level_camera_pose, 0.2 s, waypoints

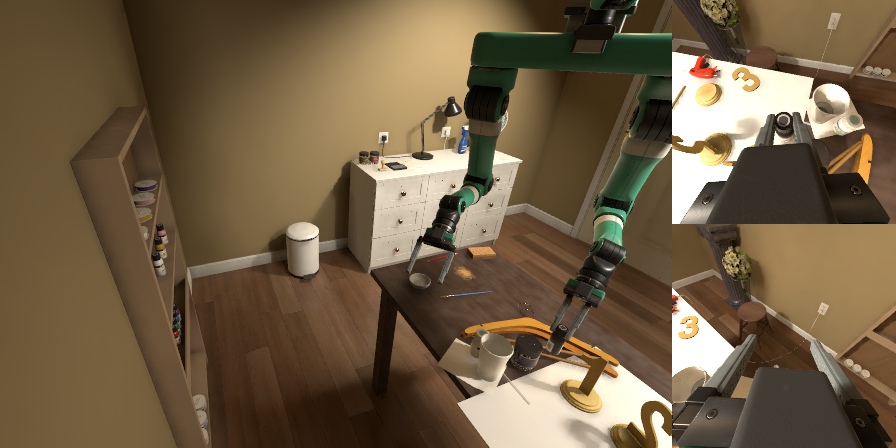R 260 584 772, -44 54 -72, -85 0 52, 80. L 599 666 643, -53 71 -46, -66 0 75, 24. Base. Camera 1638, 1 48 88, 100 -2 0
R565646443456554428415500552080 L650666411447571454434500575024 B500500500

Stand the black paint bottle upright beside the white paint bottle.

R565646443456554428414500552080 L650666411447571454435500576000 B501499499
